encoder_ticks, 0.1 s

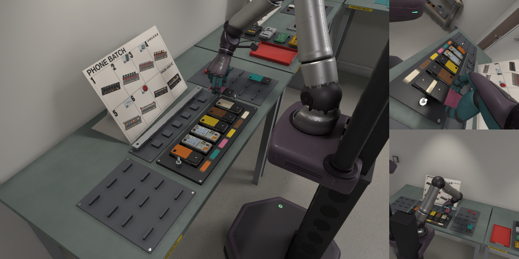R joints 33 33 8 102 30 65 -135, 438 -89 69, 2 -2 -100, -2 100 -2, 40, tips 15 19 124, 24 74 125, 7 75 125, -10 42 56, -22 42 51. Torso joints 680. Camera 5 819 737, 39 -64 -67, -85 -52 0
2425,2420,2141,3211,2394,2793,510,40,15,19,124,24,74,125,7,75,125,-10,42,56,-22,42,51,680

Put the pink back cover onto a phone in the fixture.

2387,2377,2176,3294,2434,2726,539,26,16,31,122,23,68,124,6,68,123,-10,43,56,-21,41,51,680
